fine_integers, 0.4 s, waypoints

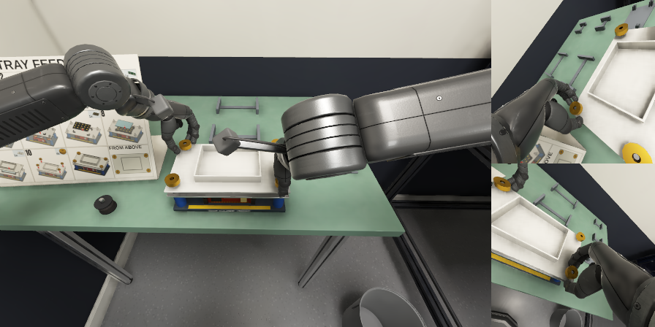R 440 -67 98, 0 -1 -100, 99 -11 0, 33, tips 15 23 124, 24 71 125, 6 71 125, -10 40 64, -21 39 58. L 558 161 99, -1 0 -100, -87 50 1, 32, tips 15 -23 124, 24 -71 125, 6 -70 125, -10 -40 66, -21 -39 59. Base. Head 1 35. Camera 179 4 423, 69 1 -72, 1 -100 0
44001,-6675,9845,23361,20948,-130,3280,1451,2311,12383,2354,7101,12509,600,7082,12509,-980,3998,6358,-2125,3877,5812,55767,16079,9876,15663,-27181,-60,3246,1520,-2304,12448,2418,-7082,12514,605,-7018,12513,-1017,-4023,6614,-2142,-3915,5924,0,0,0,128,6086

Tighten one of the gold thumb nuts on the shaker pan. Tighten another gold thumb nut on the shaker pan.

44078,-6854,9845,14449,27941,-39,3251,1436,2306,12382,2404,7079,12518,602,7097,12533,-980,3999,6554,-2066,3907,5879,55799,15757,9909,24315,-19869,-47,3244,1533,-2248,12445,2441,-7126,12483,600,-7018,12486,-1032,-4043,6554,-2083,-3921,5913,-15,-14,0,124,6086
